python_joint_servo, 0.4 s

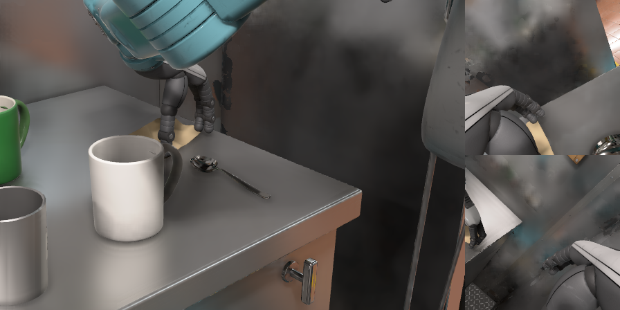R joints 20 -5 -27 130 -14 -115 18, 398 -97 216, 0 0 -100, 100 0 0, 96, tips 15 -12 123, 21 106 124, 4 106 125. L joints 48 24 -58 62 83 -58 -54, 498 120 20, -7 -2 -100, -29 96 0, 87, tips 15 4 124, 21 -97 125, 4 -98 125. Torso joints 465. Camera -209 740 400, 65 -65 -40, -70 -71 2
right.servo_j([0.350, -0.087, -0.467, 2.276, -0.245, -2.002, 0.319])
right.gripper.move(0.096)
right.move_thumb(0.015, -0.012, 0.123)
right.move_index(0.021, 0.106, 0.124)
right.move_middle(0.004, 0.106, 0.125)
left.servo_j([0.839, 0.424, -1.006, 1.084, 1.443, -1.016, -0.938])
left.gripper.move(0.087)
left.move_thumb(0.015, 0.004, 0.124)
left.move_index(0.021, -0.097, 0.125)
left.move_middle(0.004, -0.098, 0.125)
torso.move(0.465)

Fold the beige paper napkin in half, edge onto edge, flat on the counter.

left.servo_j([0.825, 0.417, -0.995, 1.061, 1.457, -1.000, -0.970])
left.gripper.move(0.086)
left.move_thumb(0.015, 0.005, 0.124)
left.move_middle(0.004, -0.097, 0.125)
